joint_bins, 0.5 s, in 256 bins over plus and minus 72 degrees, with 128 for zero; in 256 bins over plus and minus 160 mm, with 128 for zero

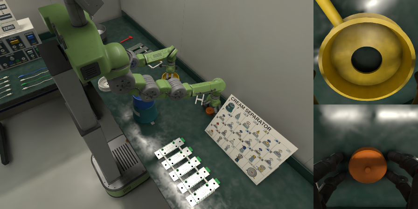R joints 11 45 8 27 151 96 49, 644 -312 797, 0 0 -100, -1 100 0, 69, tips 18 -43 147, 18 42 147, -18 42 147, -18 -43 147. L joints -10 24 27 39 145 109 20, 604 107 807, 0 0 -100, 71 71 0, 126, tips 19 89 137, 18 -89 137, -18 -89 137, -18 89 137. Torso joints 741. Base. Camera -135 -834 1919, 34 54 -77, 83 -56 -2

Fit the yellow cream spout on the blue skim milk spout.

127 127 129 129 128 129 128 96 128 138 128 128 118 128 128 118 128 128 138 128 128 128 128 128 128 128 128 255 128 118 135 128 138 135 128 138 135 128 116 136 128 128 128 128
